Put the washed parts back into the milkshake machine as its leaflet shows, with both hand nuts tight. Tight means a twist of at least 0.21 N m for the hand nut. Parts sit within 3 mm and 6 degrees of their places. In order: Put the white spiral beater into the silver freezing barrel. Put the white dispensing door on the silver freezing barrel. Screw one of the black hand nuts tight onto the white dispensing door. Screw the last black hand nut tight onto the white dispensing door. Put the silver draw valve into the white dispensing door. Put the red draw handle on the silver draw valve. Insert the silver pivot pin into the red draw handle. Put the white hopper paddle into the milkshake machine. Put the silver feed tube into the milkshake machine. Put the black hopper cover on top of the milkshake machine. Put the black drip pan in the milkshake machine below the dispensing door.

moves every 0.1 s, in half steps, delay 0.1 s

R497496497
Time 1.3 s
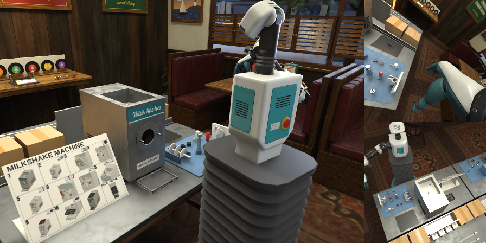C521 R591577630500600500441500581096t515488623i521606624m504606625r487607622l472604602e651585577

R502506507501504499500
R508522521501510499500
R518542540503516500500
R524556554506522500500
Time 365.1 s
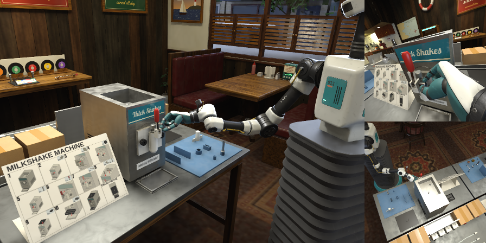C521 R484621539433554449429474565001t515537624i516560625m507545563r490543555l478542551e611622559

R499496494
R501496493
R499496494
R499496494
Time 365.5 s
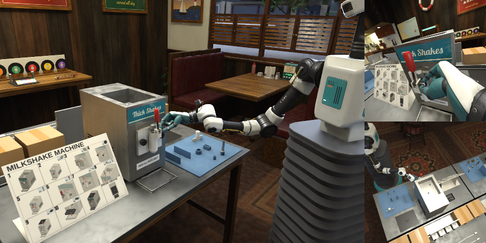C521 R484621538433554449429474565001t515537624i516561625m507545563r490543555l478542551e611622558

hold
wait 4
Rt502512496i502486495
Rt501500500i500499500
Rt500498500i500502500
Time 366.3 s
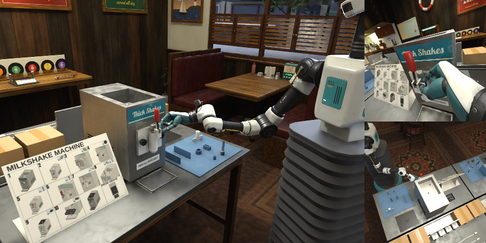C521 R484621538433554449429474565002t515536624i516561625m507545563r490543555l478542551e610622557

Rt500496500i500504500
Rt500489500i500509500m500500502r500499502l500499501
Rt500489500i500509500m500500504r500498506l501498505
Ri500504500m499500506r500499504l500499504
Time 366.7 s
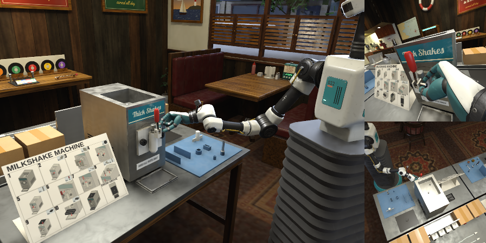C521 R484621537434554449429474565013t515528624i515568625m507545564r490542557l478541551e610622557

Rm499500506r500499503l501498504
R512490505m499500505r500499505l500499504
R528478519m500499504l501499504
R545478533505500497500m500499503r500500504
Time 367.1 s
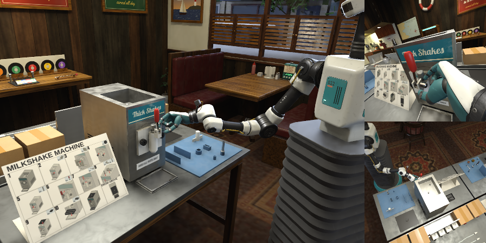C521 R485620538433554449429474565019t515523624i516571625m506544571r490540563l478539557e612622560

R554492542511498492500m500500502
R556510550518496483500l500500501
R553528560526494477500m500500501
R547538568531494472500
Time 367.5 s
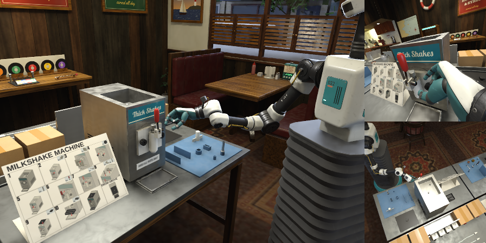C521 R494620547438563453426474562019t515523624i516570625m506544574r490540566l479539559e619618575

R538544572532494471500
R531546579532496471500
R524550587532496471500
R521552595531498472500
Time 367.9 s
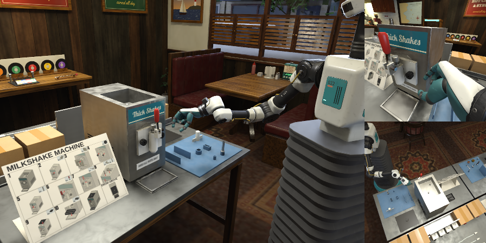C521 R502630563453582467419475553019t515523624i516570625m506543574r490540566l479539560e622610589

R518548602530498475500
R520546602528498476500
R523544599526498477500
R528544599525498478500
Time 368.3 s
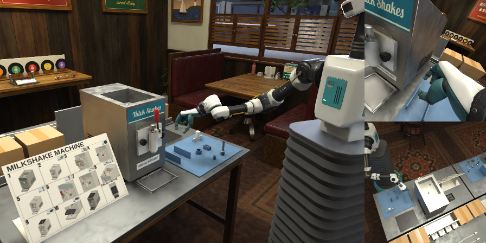C521 R506641584469593483414480547019t515523624i516570625m506543574r490540566l479539560e622601599

R533542600525498478500
R538540605523498479500
R537536603521498480500
R537532603521498480500
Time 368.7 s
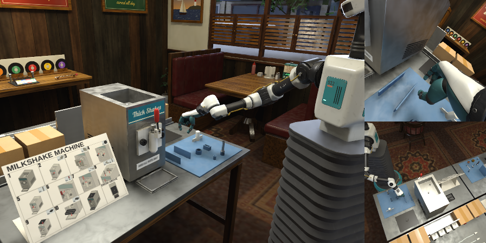C521 R513650605483598498411485543019t515523624i516570625m506543574r490540566l479539560e623593605

R539528604520496478500
R544526604520496478500
R545522601519496481500
R547520597517498482500
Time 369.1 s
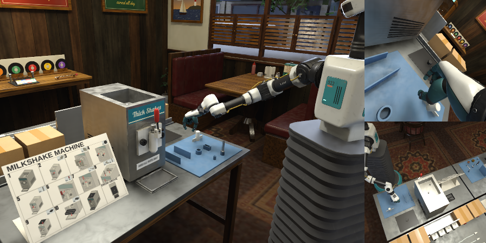C521 R520657626497599511408493539019t515523624i516570625m506543574r490540566l479539560e623587608

R548514595518498483500
R547512579515498485500
R539508561512496489500
R527504538507498492500
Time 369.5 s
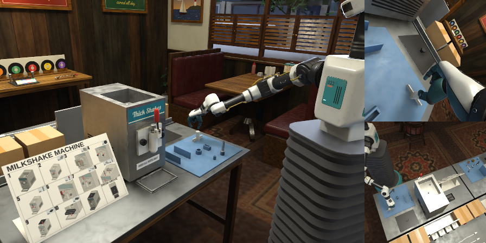C521 R529660644507597521407498537019t515523624i516570625m506543574r490540566l479539560e624584610

hold
hold
R503494496
hold
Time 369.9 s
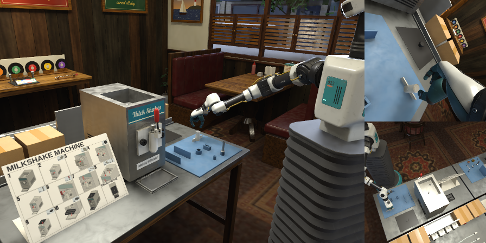C521 R531661648509597523407500537019t515523624i516570625m506543574r490540566l479539560e624584610

hold
hold
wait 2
R502494495
hold
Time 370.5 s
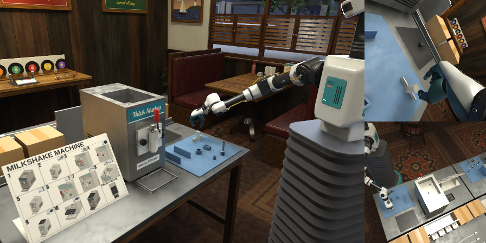C521 R532661648509597523407500537019t515523624i516570625m506543574r490540566l479539560e624583610

hold
hold
R504504498502492499500t500492500i499508500
R505512497502486499500
R508520498502482499500
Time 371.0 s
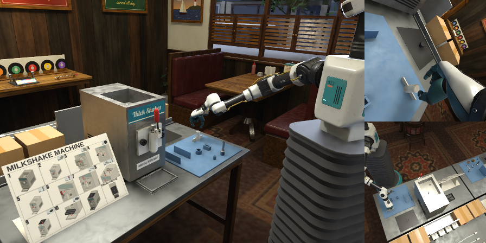C521 R532662648508597525405500532027t515517624i515576625m506544574r490540566l479539560e624584610

R509524500500482500500i500502500
R509530504500486500500
R508534507
R506536508
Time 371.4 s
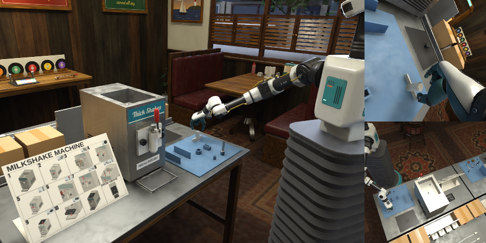C521 R533668649506597525403500524031t515515624i515578625m506544574r490540566l479539560e624590607

R504530507
R504516503
R502504499
hold
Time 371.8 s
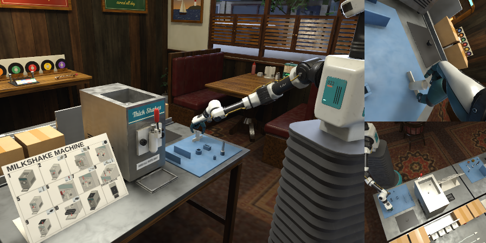C521 R533673651506597525403500523031t515515624i515578625m506544574r490540566l479539560e623594604

hold
hold
Rt500505500i500495500
hold
hold
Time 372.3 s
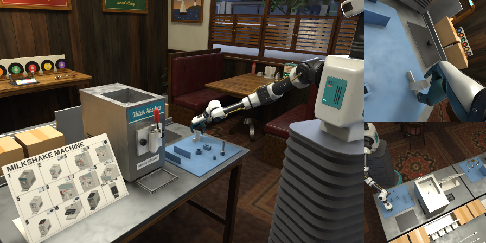C521 R533673651506597525403500524026t515518624i515575625m506544574r490540566l479539560e623594604

Rt500504500i500496500
Ri500496500
Ri500496500
Rt500503500i500496500
Ri500496500
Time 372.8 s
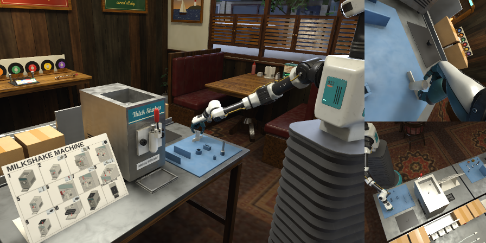C521 R533673651506597525403500524020t515522624i515570625m506543574r490540566l479539560e623594604

Rt500503500i500496500
Rt500503500i500496500
Rt500503500i500496500
Rt500503500i500495500
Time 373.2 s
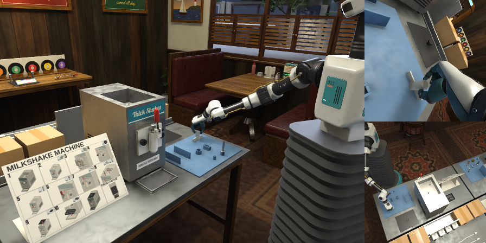C521 R533673651506597525403500524014t515525624i515566626m506543574r490540566l479539560e623594604

Rt500504499i500495498
R503496496t501515496i502485495m500500497r500500498l501501498
Rt502525492i504476491r500500497
Rt502527491i504475490m500500497r500500497l501500497
